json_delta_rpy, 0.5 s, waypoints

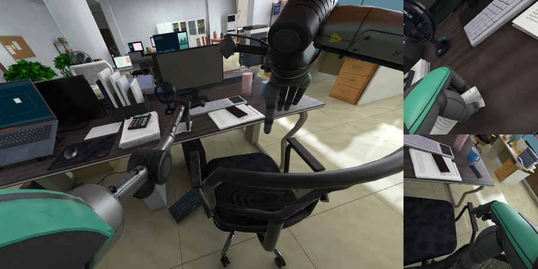R 529 70 1023, 0 0 -100, 100 0 0, 96, tips 15 -12 123, 21 106 124, 4 106 125, -13 107 122, -28 104 102. L 698 515 768, -1 1 -100, -66 -75 0, 2, tips 15 -35 124, 21 -51 126, 4 -54 125, -12 -48 122, -28 -49 110. Camera 180 48 1221, 65 47 -60, 50 -86 -12

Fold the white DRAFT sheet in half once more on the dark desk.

{"right": {"position": {"x": 0.1, "y": 0.0, "z": -0.2}}, "left": {"position": {"x": -0.4, "y": -0.2, "z": 2.5}, "grip": 0.00, "thumb": {"thumb_x": -0.1, "thumb_y": -0.6, "thumb_z": -0.1}, "index": {"index_x": 0.0, "index_y": 1.9, "index_z": -1.0}, "middle": {"middle_x": 0.0, "middle_y": 1.0, "middle_z": 0.0}, "ring": {"ring_x": 0.1, "ring_y": 0.4, "ring_z": -0.2}, "little": {"little_x": 0.1, "little_y": -0.4, "little_z": 0.0}}}
